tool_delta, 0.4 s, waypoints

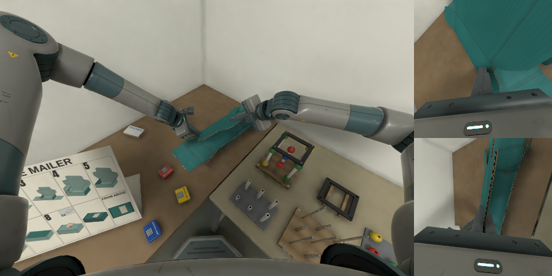R 124 476 505, -44 73 53, 47 68 -55, 3. L -52 578 519, 44 83 34, 28 24 -93, 0. Base. Head -2 50. Camera 625, 0 77 64, 100 0 0

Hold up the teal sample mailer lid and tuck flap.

R501444509472500501498 L498486491502502488500 B500500500
